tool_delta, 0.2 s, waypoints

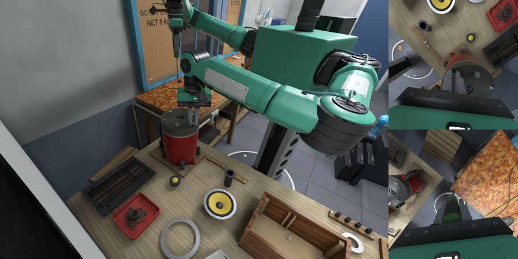R -78 201 876, 0 100 0, -22 0 97, 29. L 9 368 529, 0 100 0, -100 0 -5, 8. Base. Camera 602, 2 61 79, 100 -4 0

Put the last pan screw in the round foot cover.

R500500500500500500471 L499499501500500554492 B500500500
